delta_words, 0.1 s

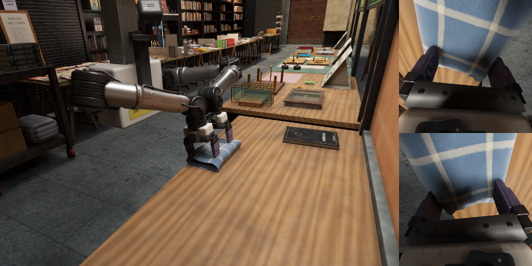R 1 433 817, 18 98 -9, 86 -20 -47, 94. L 62 432 929, 18 98 -9, -86 20 47, 92. Camera 472, -1 40 92, 100 3 0

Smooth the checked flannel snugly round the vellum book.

R right 3 down 2 near 1 L right 2 down 2 near 1
